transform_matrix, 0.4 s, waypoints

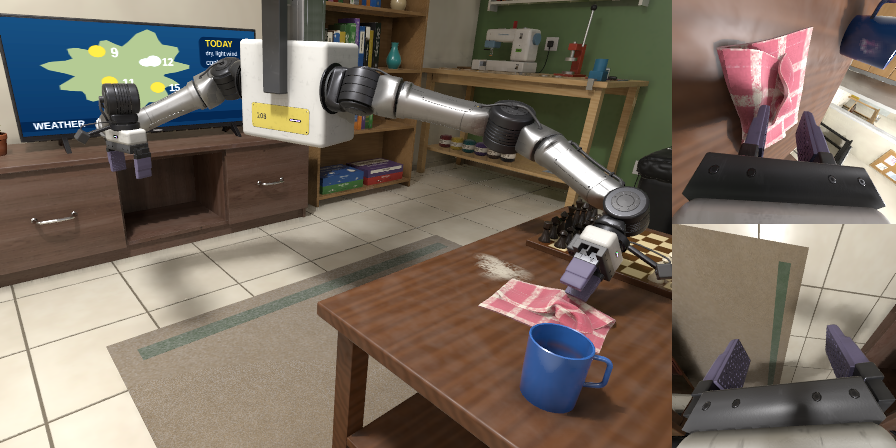R 438 -200 129, 0 0 -100, 0 -100 0, 94. L 253 822 54, 66 -27 -70, 65 -26 71, 35. Camera 1085 820 437, -79 -49 -37, -54 84 4
right matrix: 1.000 0.000 0.000 0.438 0.000 -1.000 -0.001 -0.200 0.000 0.001 -1.000 0.129; gripper: 0.094
left matrix: 0.373 0.651 0.661 0.253 0.928 -0.261 -0.267 0.822 -0.002 0.713 -0.701 0.054; gripper: 0.035

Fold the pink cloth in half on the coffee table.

right matrix: 1.000 0.002 0.000 0.438 0.002 -1.000 0.000 -0.200 0.000 0.000 -1.000 0.129
left matrix: 0.382 0.647 0.660 0.255 0.924 -0.266 -0.274 0.821 -0.002 0.715 -0.699 0.042
